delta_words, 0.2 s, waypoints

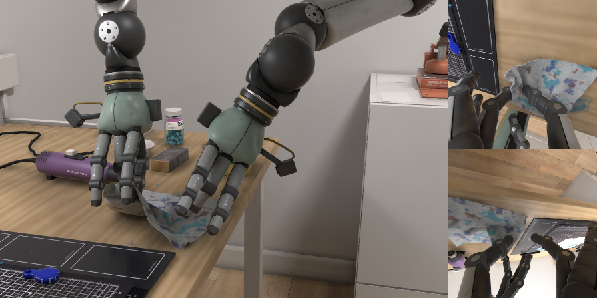R -49 303 702, -57 81 -16, 9 -12 -99, 29, tips 0 -25 145, 23 103 129, 0 23 147, -23 103 129. L -139 309 764, 8 95 -29, 23 27 94, 0, tips 0 9 146, 23 -77 145, 0 -7 148, -23 -78 145. Camera 366, 0 31 95, 100 1 0

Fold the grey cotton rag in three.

R right 0 tipaway 0 open 1t500500500i500501499m500501500r500500500 L near 12 tipaway 6 tipright 4t500476486i500499500m500536477r500499500
